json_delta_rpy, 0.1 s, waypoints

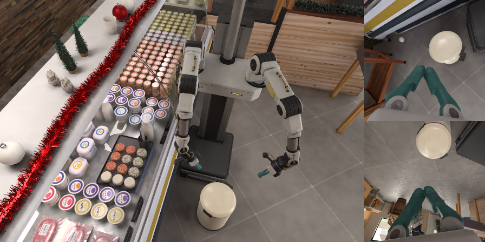R 476 -28 811, 1 52 -85, -82 -49 -31, 0. L 425 312 786, 29 -59 -75, -76 33 -56, 0. Camera 1104 2 2007, -60 -13 -79, -24 97 3

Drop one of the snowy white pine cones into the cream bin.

{"right": {"position": {"x": 20.9, "y": -31.4, "z": 34.3}, "rotation": {"roll": 0.7, "pitch": 1.3, "yaw": -0.4}}, "left": {"position": {"x": -17.8, "y": 7.6, "z": -18.4}, "rotation": {"roll": -0.9, "pitch": -2.8, "yaw": 3.5}, "grip": 0.22}}
